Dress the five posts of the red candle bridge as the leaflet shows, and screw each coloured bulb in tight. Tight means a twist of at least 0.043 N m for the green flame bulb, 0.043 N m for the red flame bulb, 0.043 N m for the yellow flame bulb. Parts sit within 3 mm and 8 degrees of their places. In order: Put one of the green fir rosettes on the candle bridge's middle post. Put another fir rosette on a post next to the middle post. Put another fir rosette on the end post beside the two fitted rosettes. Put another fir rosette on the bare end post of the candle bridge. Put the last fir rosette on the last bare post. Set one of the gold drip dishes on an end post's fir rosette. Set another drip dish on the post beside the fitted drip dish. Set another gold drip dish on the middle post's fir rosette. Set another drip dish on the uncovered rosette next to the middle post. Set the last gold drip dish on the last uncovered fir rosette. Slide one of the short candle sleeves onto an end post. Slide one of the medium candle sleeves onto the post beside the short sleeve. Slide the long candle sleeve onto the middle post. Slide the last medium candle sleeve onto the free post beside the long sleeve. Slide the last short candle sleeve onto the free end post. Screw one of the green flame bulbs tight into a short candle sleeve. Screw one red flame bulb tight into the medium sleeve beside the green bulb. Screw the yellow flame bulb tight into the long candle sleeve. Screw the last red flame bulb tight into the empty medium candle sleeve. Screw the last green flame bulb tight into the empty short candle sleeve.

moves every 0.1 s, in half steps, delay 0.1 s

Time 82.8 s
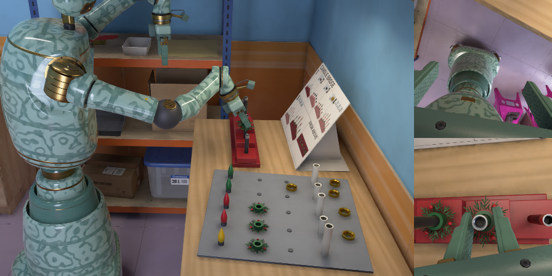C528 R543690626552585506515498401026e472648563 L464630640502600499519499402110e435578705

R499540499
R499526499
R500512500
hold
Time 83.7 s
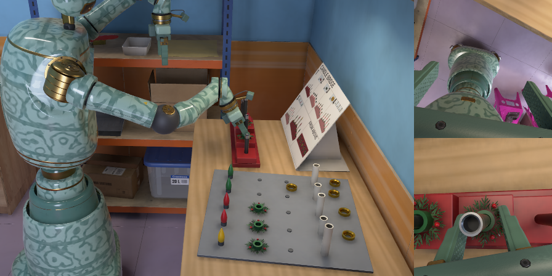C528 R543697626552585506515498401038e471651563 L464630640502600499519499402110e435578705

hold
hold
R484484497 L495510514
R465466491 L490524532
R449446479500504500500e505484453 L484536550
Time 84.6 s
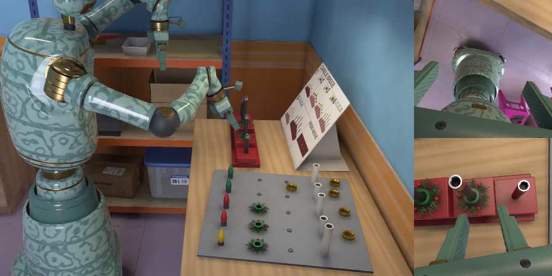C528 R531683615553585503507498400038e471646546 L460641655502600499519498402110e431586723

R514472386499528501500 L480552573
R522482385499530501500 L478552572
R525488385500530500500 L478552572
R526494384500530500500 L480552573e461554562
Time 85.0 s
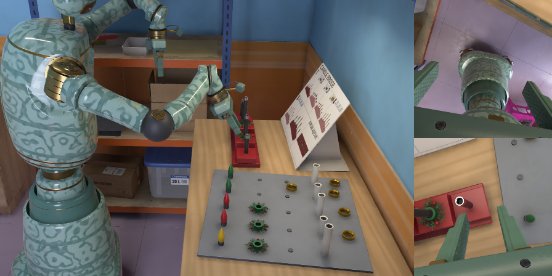C528 R534677591551585492487499401038e467642533 L456653671502600498519498402110e424595737

R526498384499530501500 L481552572e456554555
R525504385497530500500 L478554572
R525512385499530499500 L478552572
R525518385500528500500 L480552570
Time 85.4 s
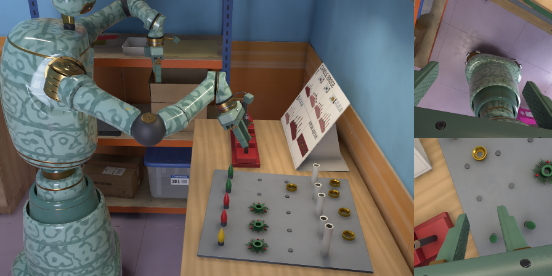C528 R539678566548585481466498406038e462641523 L452664686502600498519498402110e413607749

R524524390500528500500 L481550566
R524530392499528499500 L483544558
R521534398499526499500 L486536549
R517540413500522500500 L489526536
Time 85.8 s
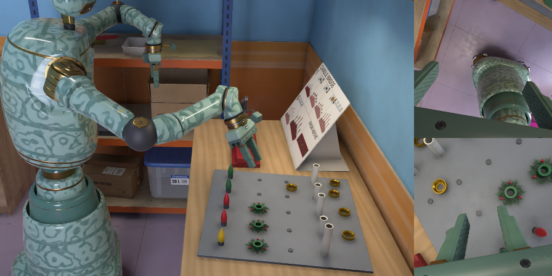C528 R544684542543585471447498415038e458641519 L449675700502600498519498402110e402614756

R512540433500516500500 L493516523
R509538460499510499500 L495508512
R505530483
R501516496
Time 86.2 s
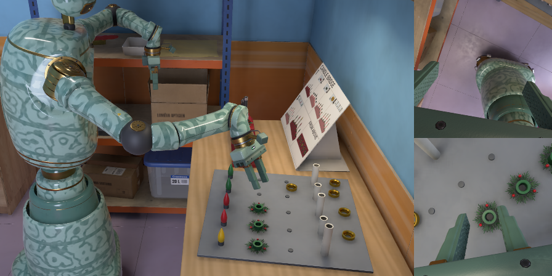C528 R546692530540585467438498421038e457644518 L447678704502600499519498402110e399616757

hold
hold
hold
R500492500 L500494500
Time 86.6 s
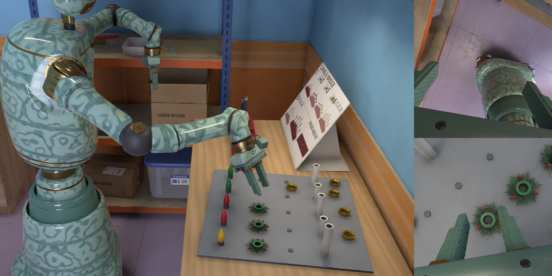C528 R547694529540585466438498421038e457644518 L447678704502600499519499402110e399616757

R500478500501502499500e496498507 L500480500e499494499
R500466500e492494515 L500468500e494486497
R497470500500500500500e492492517 L499470499e496484496
R497488500e495502517 L499486499e499494499
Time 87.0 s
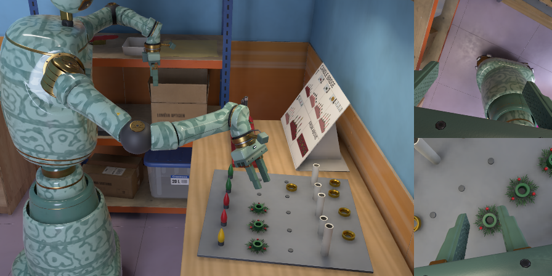C528 R547688529540585467438499422038e456643521 L447673704502600499519499402110e399614757

Re498510511 Le500504500
hold
hold
hold
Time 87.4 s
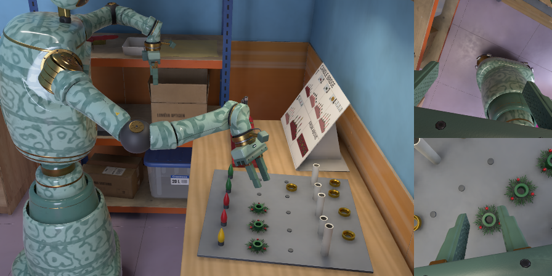C528 R547688529540585467438498422038e456644522 L448672704502600499519499402110e399614756

R499518499
R499540499
R499558499
R499562501
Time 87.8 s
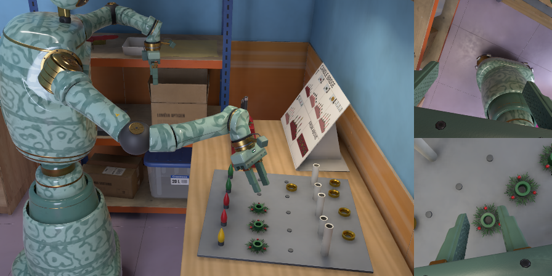C528 R547694529540585467438499422038e456645523 L448672704502600499519499402110e399614756

R499564501
R500558500500498500500
R499544499
R499528499
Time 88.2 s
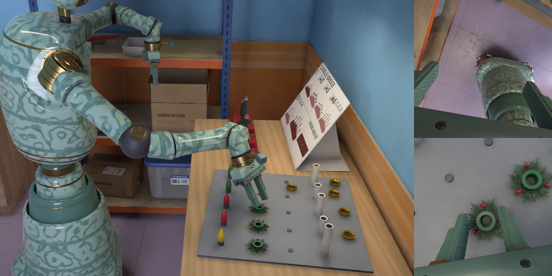C528 R547708529540586467439498421038e455651526 L448672704502600499519499402110e399614756

R497512500
hold
hold
hold
R500500500500500500484
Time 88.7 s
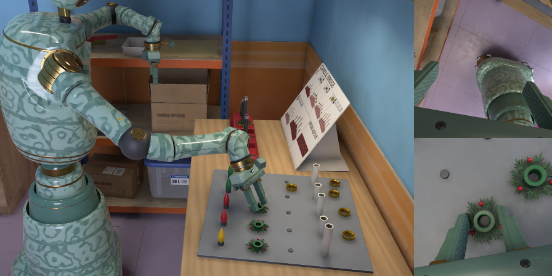C528 R546709529540585467439498421038e455651526 L448672704502600499519499402110e399614756

hold
hold
hold
R499498499500500500494
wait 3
R500476500
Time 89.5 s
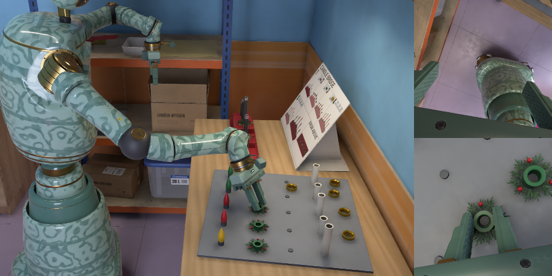C528 R546709529540585467439498421026e455651526 L448672704502600499519499402110e399614756

R499450504
R497428524500496500500
R496420550500492500500
R494430578500486500500
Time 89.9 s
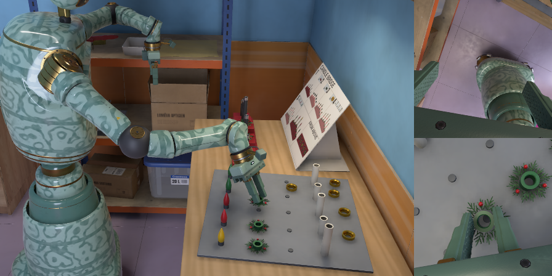C528 R546699533541585468440498420026e455648524 L448672704502600499519499402110e399614756

R495446598500482500500
R493460609500482500500
R493466612500480500500
R492466614500480500500
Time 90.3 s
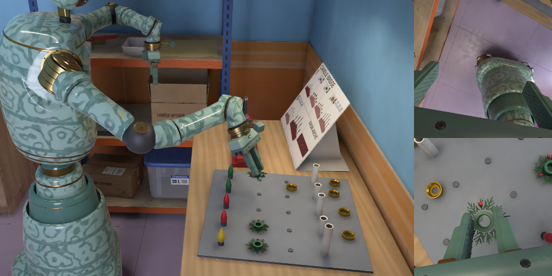C528 R545689550544585472449499414026e458647528 L448672704502600499519499402110e399614756

R492468614500480500500
R491468615500480500500
R492470614500480500500
R492470614501480501500
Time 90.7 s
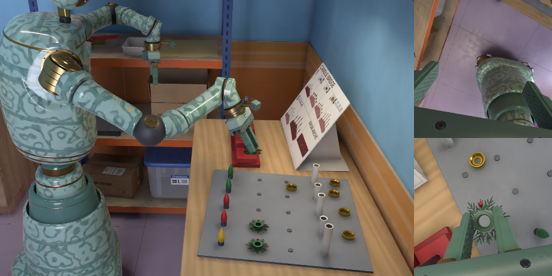C528 R544681578549585480464498407026e465646542 L448672704502600499519499402110e399614756

R491474612501480501500
R491486597500482500500
R493500580500486500500
R496514550500492500500
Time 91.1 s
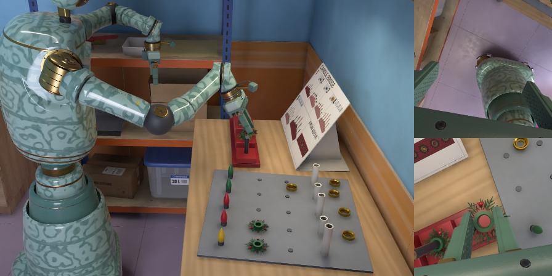C528 R543677600550585486477498403026e469645555 L448672704502600499519499402110e399614756

R497520524501496499500
R498514509
hold
R499500499
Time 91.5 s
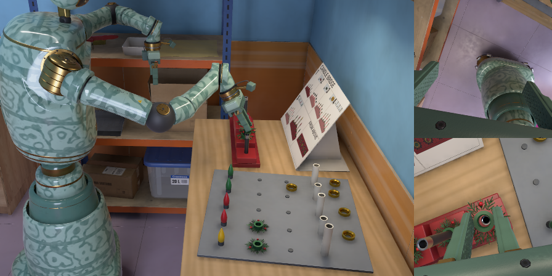C528 R543680606551585488480499402026e468646557 L448672704502600499519499402110e399614756

hold
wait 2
R499504499
R500508497
R500514497
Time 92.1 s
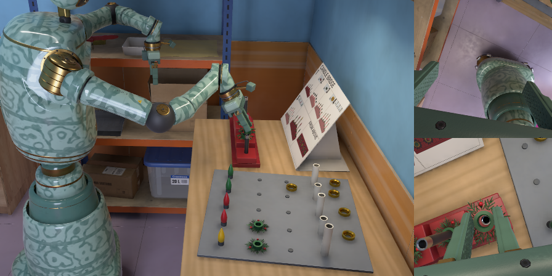C528 R543681605551585488480499402026e468647557 L448672704502600499519499402110e399614756

R500520497
R499538499
R500554500
R500566500
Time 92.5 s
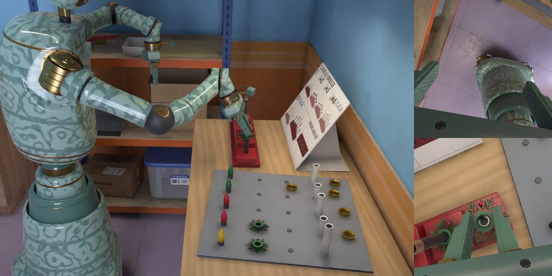C528 R543688605551585488480499402026e467650557 L448672704502600499519499402110e399614756

R499564499
R497552500
R497534500
R497516500
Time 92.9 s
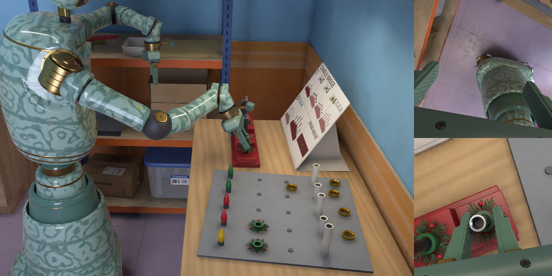C528 R543700605551585488480499402026e465653558 L448672704502600499519499402110e399614756

hold
hold
hold
R499498499499500501515
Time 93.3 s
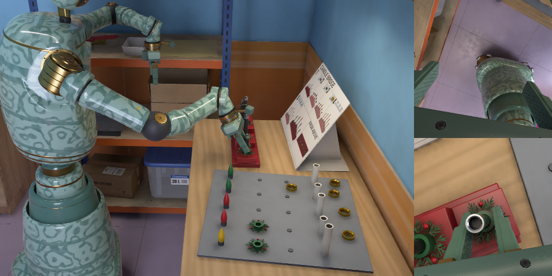C528 R543702605551585488480499402026e465654558 L448672704502600499519499402110e399614756

R499498499499500501512
hold
hold
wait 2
R483482504 L497498500
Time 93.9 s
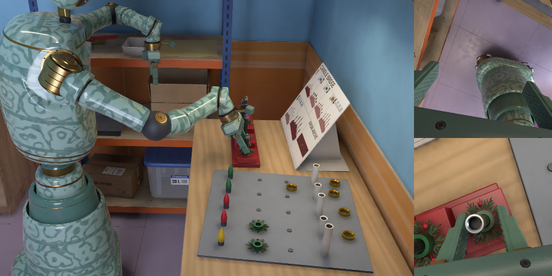C528 R543701605550586488480498402038e465654558 L448672704502600499519499402110e399614756

R466464505
R446448494500502500500
R431438481500506500500e494498449
R425444454500510500500
